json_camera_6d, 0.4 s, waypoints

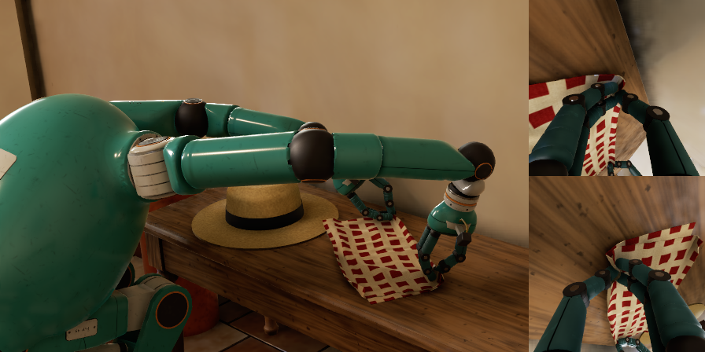R 322 178 1665, -21 86 46, -97 -12 -21, 0, tips 0 -6 147, 12 6 147, -12 5 148. L 273 77 1952, 72 68 14, 70 -70 -14, 0, tips 0 5 147, 12 -7 148, -12 -6 148. Camera 1243, -8 -94 -34
{"right": {"position": [0.322, 0.178, 1.665], "rotation": [0.127, 0.487, -0.864, -0.969, -0.124, -0.213], "gripper": 0.000, "thumb": [0.000, -0.006, 0.147], "index": [0.012, 0.006, 0.147], "middle": [-0.012, 0.005, 0.148]}, "left": {"position": [0.273, 0.077, 1.952], "rotation": [-0.006, -0.200, 0.980, 0.697, -0.703, -0.139], "gripper": 0.000, "thumb": [0.000, 0.005, 0.147], "index": [0.012, -0.007, 0.148], "middle": [-0.012, -0.006, 0.148]}}

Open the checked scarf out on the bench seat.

{"right": {"position": [0.321, 0.180, 1.667], "rotation": [0.121, 0.480, -0.869, -0.962, -0.160, -0.223], "gripper": 0.000, "thumb": [0.000, -0.005, 0.145], "index": [0.012, 0.007, 0.146], "middle": [-0.012, 0.005, 0.146]}, "left": {"position": [0.273, 0.077, 1.953], "rotation": [-0.006, -0.200, 0.980, 0.697, -0.704, -0.139], "gripper": 0.000, "thumb": [0.000, -0.003, 0.144], "index": [0.012, -0.001, 0.145], "middle": [-0.012, 0.002, 0.145]}}
